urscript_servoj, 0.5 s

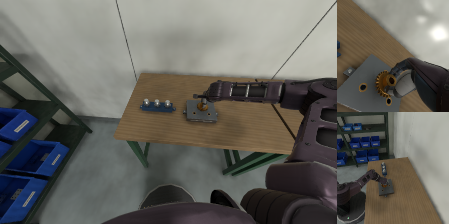R joints 101 58 -122 109 47 -60 89, 528 -268 87, 0 0 -100, 94 -34 0, 25, tips 13 20 104, 20 58 105, 6 58 105, -9 36 47, -18 35 43. Torso joints 687. Base. Head -8 51. Camera 127 -13 552, 62 -8 -78, -14 -99 0
servoj([1.7647, 1.0082, -2.1269, 1.9009, 0.8284, -1.0408, 1.5490])
rq_move(176)
set_thumb([0.013, 0.020, 0.104])
set_index([0.020, 0.058, 0.105])
set_middle([0.006, 0.058, 0.105])
set_ring([-0.009, 0.036, 0.047])
set_little([-0.018, 0.035, 0.043])
set_torso([0.687])
set_base([0.000, 0.000, 0.0000])
set_head([-0.1379, 0.8905])

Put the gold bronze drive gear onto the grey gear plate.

servoj([1.7383, 1.0019, -2.1265, 1.8877, 0.8049, -1.0277, 1.5633])
rq_move(224)
set_thumb([0.014, 0.042, 0.097])
set_index([0.018, 0.046, 0.102])
set_middle([0.005, 0.048, 0.101])
set_base([0.000, 0.000, -0.0001])
